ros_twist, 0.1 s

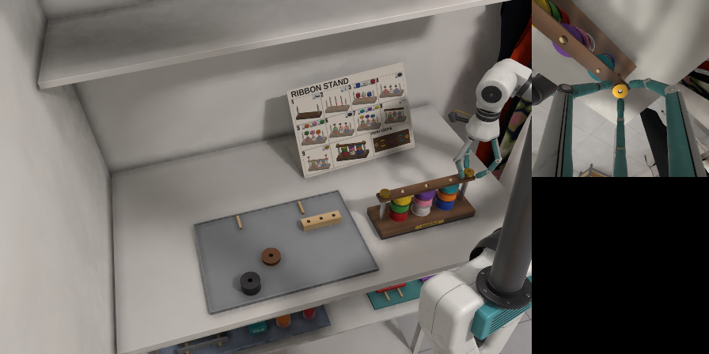R 406 -413 148, 0 -1 -100, -4 -100 1, 37, tips 0 -24 199, 22 13 199, -21 13 199. Base. Camera -201 530 1133, 65 -31 -70, -49 -87 -7

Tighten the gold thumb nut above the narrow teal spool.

twist: {linear: {x: 0.000, y: -0.001, z: -0.009}, angular: {x: 0.01, y: 0.01, z: 1.98}}
gripper: {position: 0.037}
thumb: {thumb_x: 0.000, thumb_y: 0.000, thumb_z: 0.000}
index: {index_x: 0.000, index_y: 0.000, index_z: 0.000}
middle: {middle_x: 0.000, middle_y: 0.000, middle_z: 0.000}
cmd_vel: {linear: {x: 0.000, y: 0.000}, angular: {z: 0.00}}
